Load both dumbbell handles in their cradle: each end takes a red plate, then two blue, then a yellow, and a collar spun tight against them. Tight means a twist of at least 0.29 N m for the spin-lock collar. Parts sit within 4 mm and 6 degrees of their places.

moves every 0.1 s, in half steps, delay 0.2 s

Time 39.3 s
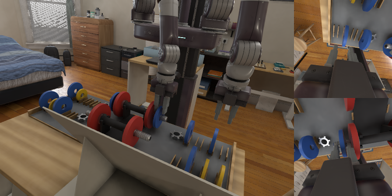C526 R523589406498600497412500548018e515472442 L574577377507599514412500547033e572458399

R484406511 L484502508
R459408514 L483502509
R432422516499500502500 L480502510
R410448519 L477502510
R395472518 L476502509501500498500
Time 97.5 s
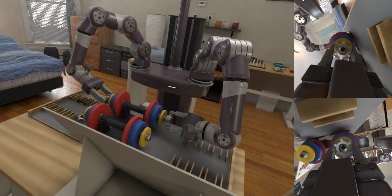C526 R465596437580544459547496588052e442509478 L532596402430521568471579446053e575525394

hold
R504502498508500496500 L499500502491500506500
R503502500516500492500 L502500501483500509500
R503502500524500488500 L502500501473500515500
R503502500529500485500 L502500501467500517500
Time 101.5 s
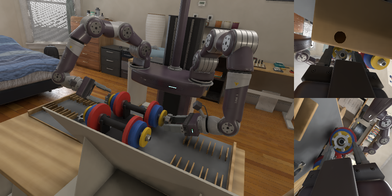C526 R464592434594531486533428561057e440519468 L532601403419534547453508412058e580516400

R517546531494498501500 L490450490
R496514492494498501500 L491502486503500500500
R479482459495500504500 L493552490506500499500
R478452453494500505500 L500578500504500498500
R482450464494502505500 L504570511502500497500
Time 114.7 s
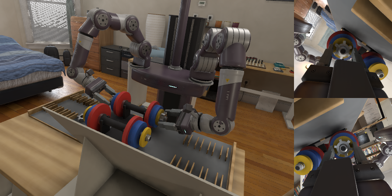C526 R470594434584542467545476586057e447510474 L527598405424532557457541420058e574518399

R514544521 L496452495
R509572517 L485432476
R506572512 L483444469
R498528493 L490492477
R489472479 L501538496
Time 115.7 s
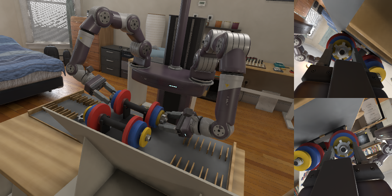C526 R470592433584544467546477586057e448508474 L527600405424530558456542421058e574520398

R503520510
hold
R503502502
R503502502499500502505
R502502501484500508500
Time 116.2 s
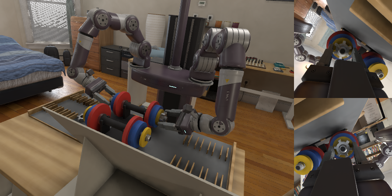C526 R471596435584542467546476586057e446512474 L526596404424532557457541420058e574516399

R500500500469500517500
R500500500463500519500
R499502502465500519500
R499502502479500511500
hold
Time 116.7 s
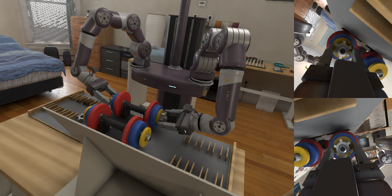C526 R471596435579544456547503588062e447509477 L526596404424532557457541420058e574516399

hold
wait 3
R503500502
hold
hold
hold
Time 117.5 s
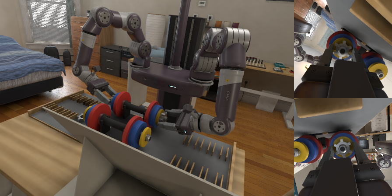C526 R471596435578544455547506588062e448509478 L526596404424532557457541420058e574516399

R499502502500500500460 L500502503500500500460
R499502502500500500460 L500502503500500500460
R500502503500500500460 L500502500500500500490
R500502503500500500490 L500502500500500500490
R500502503504500498490 L500502500495500504490
R502502504509500494490 L500502500484500508500
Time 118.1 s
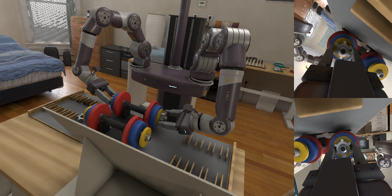C526 R471596435578544455547506588053e448509478 L527596404424531557456541420053e574516399

R502502504515500494500 L500502500477498510500
R502502504519500492500 L500502500473498512500
R502502504520498490500 L500502500475498513500
R502502504519498489500 L500502500479500511500
L500502500481500508500
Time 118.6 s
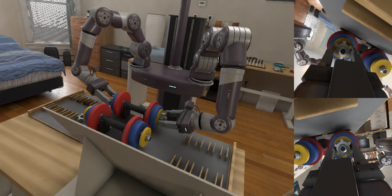C526 R471596435579544458548498588052e447509477 L526596404422533553454527415053e574515400

R502500504512500494500
hold
hold
R502500504509500494514 L500500500491500506514
hold
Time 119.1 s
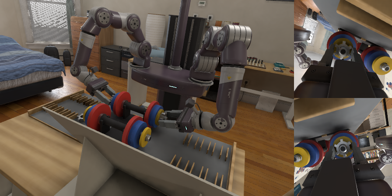C526 R471596435580544460547494588052e447509476 L526596404421534551454522414053e575514401

hold
hold
R499502502 L504500498499498502500
R491500506512508497500 L521496489503490500500
R481498511524518495500 L539492475508480493500
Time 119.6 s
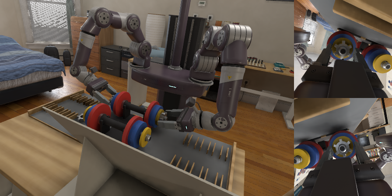C526 R471596435581544461547490588066e447510476 L527596404420534550454518413067e575514401

R472496514539528492500 L544484463518470476500
R466494514550534491500 L537478455531462456500
R464496508557536491500 L524476453539458449500
R468498498557536491500 L514478455542456449500
R474498488556536493500 L510480457541454453500
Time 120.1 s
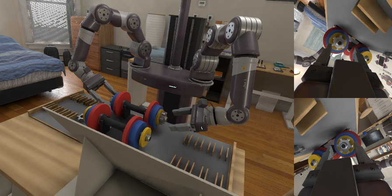C526 R463595438575553459564458564066e447505480 L535591393419547535487544411067e582504406

R478500483554538496500 L510480457541450456500
R481500483554540496500 L512480459539444459500
R481500483551542496500 L510480460538440461500
R481498483549544495500 L508480460537438465500
R479498484546546495500 L505484461538436471500
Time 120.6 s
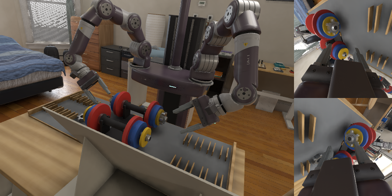C526 R457594433565567465574434511066e450499478 L538586382429567520546566441067e580493413

R481500483546548495500 L501488463537434475500
R482500484544550496500 L498492466535432477500
R481500483541554496500 L494496468534430478500
R481500483541556496500 L492498468533430483500
R481500483539556495500 L488502470534430486500
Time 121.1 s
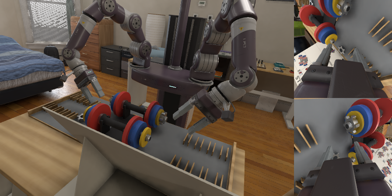C526 R452594429554578468562438452066e453496476 L538583372439579504579561503067e576488417

R481500483536558495500 L483506472534428488500
R481502483534560496500 L479510474532426492500
R481502483531560496500 L477514477530428493500
R482502484529562495500 L476516479531428496500
R482500484529564495500 L473518479530428498500
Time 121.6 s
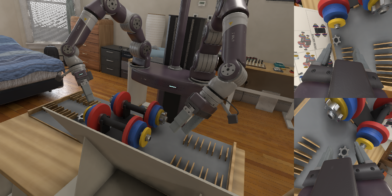C526 R446594424541586470522459412066e456494474 L533584365449586493561542567067e571487418

R482500484528564493500 L470522480527426501500
R481500483525566494500 L467522480526426502500
R482504484522566494500 L468522483526426505500
R484508485522566494500 L468522483525426507500
R487516490522566491500 L469524481522424507500
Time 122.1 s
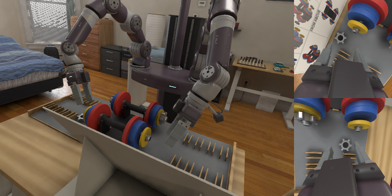C526 R441594419529591471465482408066e458493472 L525589359456589484504520598067e564490415

R492520491520564490500 L469530481521428509500
R495522496516552492500 L477536485517444508500
R498518499512536494500 L486540492514464505500
R502512501507518498500 L496528499508482503500
hold
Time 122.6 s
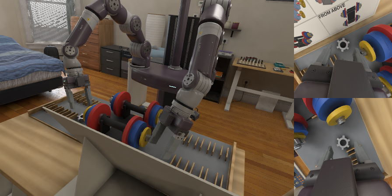C526 R439598417522594473424499435066e458495469 L518598355462590478451501587067e557496412

L502502501
hold
R500504500e502508504 L502504501
R504520498 L497520500
R507534498 L494536501
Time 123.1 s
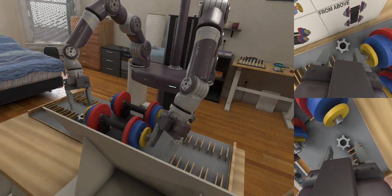C526 R439599417521594474423500436066e458496469 L518599354462590478449500586067e557497411

R506540495 L491542498
R506542495 L491544498
R505540496 L492538497
R504534498 L496534499
R503522500 L499520502
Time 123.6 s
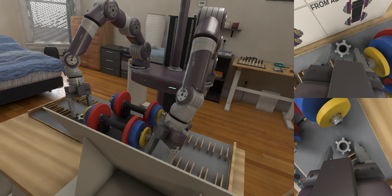C526 R440608415522594474423500436066e456502465 L516609353462590478449500586067e555504407

R503508500
hold
hold
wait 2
R500502503498500499460 L502502501500500500460
R500502503498500499460 L502502501500500500460
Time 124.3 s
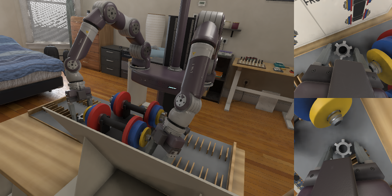C526 R441611415521594474423500436066e456504464 L515611353462590478449500586067e554506407

R502500501500500500460 L502502501500500500460
R502500501500502500490 L502502501500500500490
R502492501496492502490 L502492501497508500490
R502476501489476504490 L502474501493524500490
R502460501482458507500 L500460503489542501500
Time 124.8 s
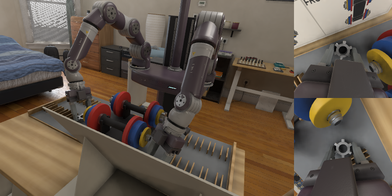C526 R441611415522594473424499435055e456503464 L515611353462590478451500587053e554506407

R502452501477442510500 L502454507485558503500
R501456498471432511500 L504458508482570504500
R501468496470428510500 L506468509481574505500
R501480496467428510500 L507478510480574510500
R500484493464430510500 L507484510479574511500
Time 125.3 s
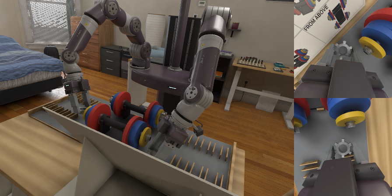C526 R441600414530590467467477408055e456499469 L516600355451586489501513599053e560502407

R502486494462430514500 L507488513476572515500
R501488496460432512500 L507490513475570519500
R501490496459434514500 L506490512474570521500
R501492496456436514500 L507490510472568524500
R501492496453436515500 L507492510469566527500
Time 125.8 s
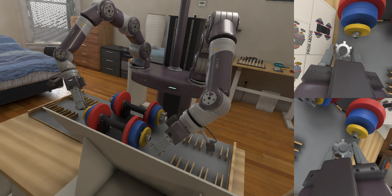C526 R441596412543581461528447420055e452502470 L517597357438578509557537573053e565507403

R501494496451438515500 L506494512470564530500
R501494496449440517500 L506494512468562531500
R501496496447442517500 L506496512466560534500
R501498496445444519500 L506498512464558538500
R501498496443448519500 L504498511462556539500
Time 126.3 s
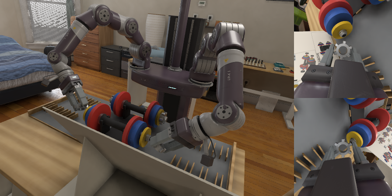C526 R441595411555570455568431477055e447508471 L519595360429565527570568519053e569515398

R504500495441450521500 L504498511462554539500
R501500496439452521500 L504500511461552541500
R501500496439452521500 L503500512460550542500
R504500495436456521500 L501502511459548544500
R505502494435458523500 L499502512458548546500
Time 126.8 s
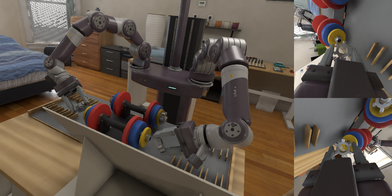C526 R441594409566556449576451544055e442516471 L520594362425551543537585463053e570526393

R508504493435460523500 L497504513458548546500
R510504493435462523500 L493504515458546546500
R513506493435464523500 L491506516459544544500
R516508492440470519500 L486508515462538539500
R518508493453476515500 L485508513474530531500
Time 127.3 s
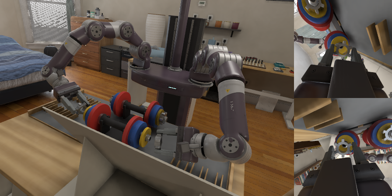C526 R443595407574540446557505582055e440526469 L518595365429540557481567429053e569537390

R514506495470486510500 L490506510485520519500
R508504499486494505500
L500500503498502503500
L500500503
hold
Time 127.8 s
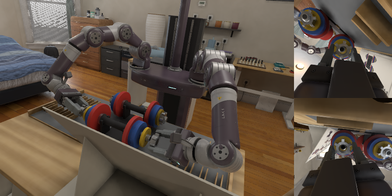C526 R446596405578533447545530584055e439531468 L516596367432537563460553425053e566543390

R503500500 L498500503
R506498495 L494500508
R510498493 L490500510
R512498494 L490500510
R510500497 L492500507
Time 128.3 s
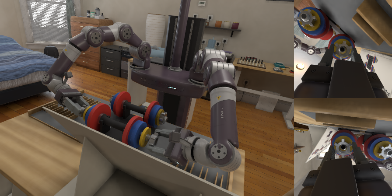C526 R447596404578533447545529584055e440530467 L515596368432537563460553425053e565542390

hold
hold
R503500500506500495500 L498500503492500504500
R502500501517500491500 L500500503483500509500
R502500501527500485500 L500500503473500515500
R502500501532500482500 L500500503467500517500
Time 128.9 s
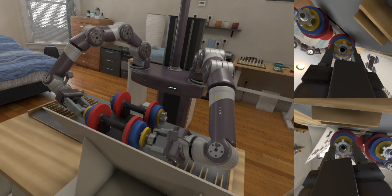C526 R448596404578533448546525585055e440531467 L514596368431538562459549423053e565539391

R502500501535500481500 L500500503465500519500
R502500501536500480500 L500500503465500519500
R502500501536500480500 L500500503463500519500
R502500501537500481500 L500500503463500519500
R502500501537500481500 L500500503464500520500
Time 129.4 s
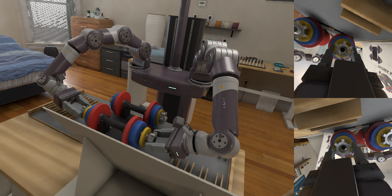C526 R448596404584534458547491588055e439535464 L514596368425543549453517413053e567529394

R502500501535500481500 L500500503465500519500
R502500501531500483500 L500500503468500516500
R500500500528500483500 L500500503471500515500
R499500502523500487500 L500500503479500511500
R499500502514500491500 L502500501487500507500
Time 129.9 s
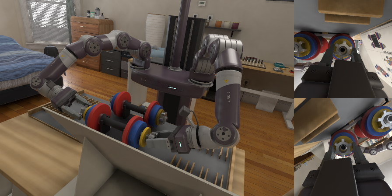C526 R448596404590531469543457579055e438543461 L514596368417543535453481414053e570524397

R495500504 L506500499492500504500
R491500506 L508498499
R491500506500500500500 L510498497
hold
hold
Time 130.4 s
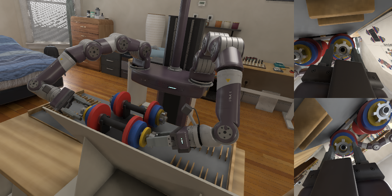C526 R448596404592528472540447575055e438545460 L514596368415542531455470416053e570523398

R500500503500500500500 L500500503
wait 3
R500502503500500500514 L502500501500500500514
R500502503500500500503 L502500501500500500505
R502500501500500500497 L502502501500500500497
R502500501499500502497
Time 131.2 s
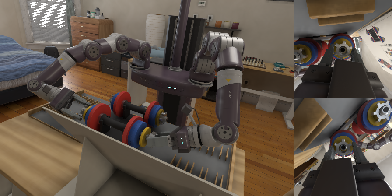C526 R448596404592528472540446574069e438545460 L514596368415542531455470416064e570523398

R502500501499500502497
R498480493496500502497 L498524499501500498497
R493456482495500504500 L497548498504500498500
R501478498495500504500 L502520507506500499500
R517528528495500504500 L510466523504500498500
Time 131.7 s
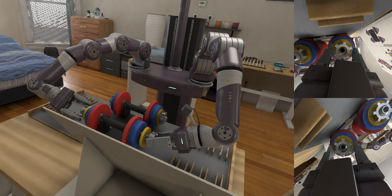C526 R447593403591529471540448575057e438543460 L513599368415542532454471416058e570527396

R521562539493500502500 L510432523504500495500
R517564531493498502500 L506430515505500496500
R503532502495498504500 L498470496506502499500
R488488473495500504500 L488522476504502498500
R484452462495500504500 L485564473505500496500
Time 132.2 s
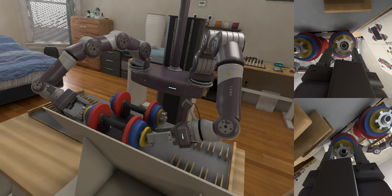C526 R450601407590530469542454578057e438545461 L515590370416543533454476414058e570518399

R487432467495500504500 L489578484504498498500
R495454486495502504500 L497552500503498500500
R509494517495502504500 L508508519504498498500
R519540537493500502500 L514460528
R519564535493500502500 L510420520504500498500
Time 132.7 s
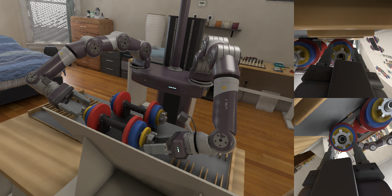C526 R447591401589531468543459580057e439538461 L513602368417543536453482414058e569528396

R511564519496500502500 L502432507505502496500
R500532497495500504500 L496468489504502498500
R488486476494500505500 L489524479504502498500
R486446466495500504500 L487570480506500499500
R489432474495500504500 L493576490504498498500
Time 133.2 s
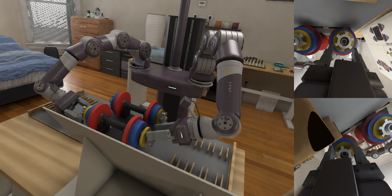C526 R449601405589532466544465583058e439543461 L513590369418544537453486413059e569522397

R497450490495502504500 L502556504504498498500
R509500514495502504500 L509506514502498497500
R518548532493500502500 L513458523504498498500
R515564527492500504500 L506424515
R508568516495498504500 L499428502504502498500
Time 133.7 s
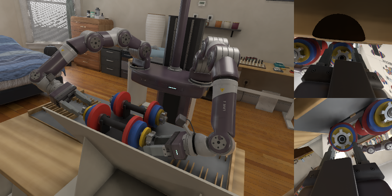C526 R449593402587533464546470584057e440536462 L513600369419544539453492412059e569526396

R498528496495500504500 L494472491505502496500
R488480476495500504500 L487526480
R489442474495500504500 L491568488506500499500
R494424485492500504500 L500580500504500498500
R498452499494502505500 L502554507504498498500
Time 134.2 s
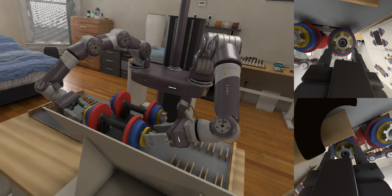C526 R449599403587533463545476586060e440539462 L512593368420544542452496412060e567527395

R508498519495502504500 L508506516504498498500
R513546525493500502500 L508456519502498497500
R510570520493500502500 L503422510502500497500
R505566506496498502500 L497436498504502498500
R497530490495498504500 L493472487506502499500
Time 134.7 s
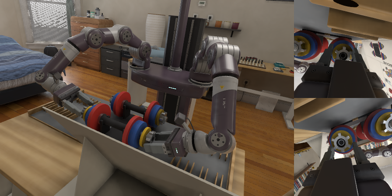C526 R450596403585534460547484587058e440535463 L513596370421544542453501412059e568523397

R491478478495500504500 L489528484504500498500
R493438480495500504500 L493572492504500498500
R497428490495502504500 L499578504504498498500
R503450502495502504500 L505556514504498498500
R511502519495500504500 L508502516504498498500
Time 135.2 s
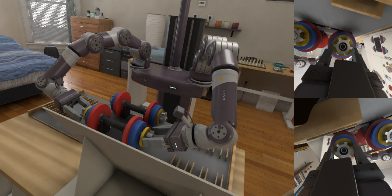C526 R449593402585534459547490588058e441533463 L512598369423544546452506413059e566532394

R513546523493500502500 L506450515504500498500
R506570512493500502500 L499426502502500497500
R502570501496498502500 L491430488504500498500
R494524488495500504500 L493476487504500498500
R492476481495500504500 L494530485504502498500
